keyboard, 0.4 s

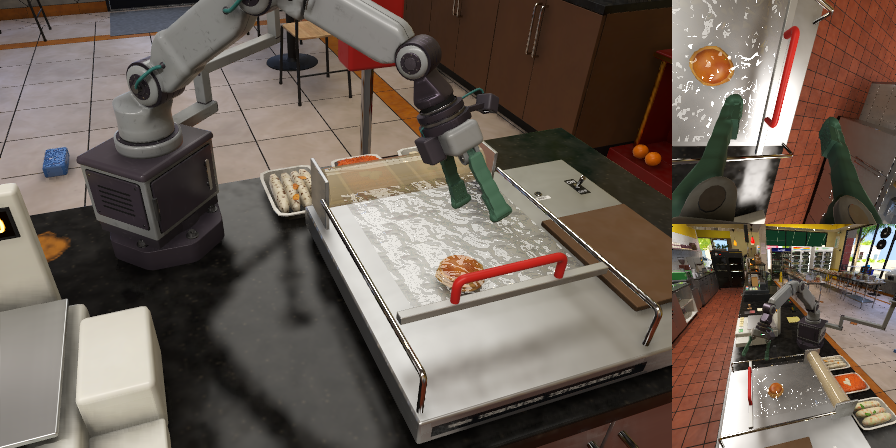R 198 429 659, 43 87 -23, 29 -38 -88, 90. Camera 707, 0 58 82, 100 0 0

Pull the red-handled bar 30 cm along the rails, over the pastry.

> a1 r3 w1 z10
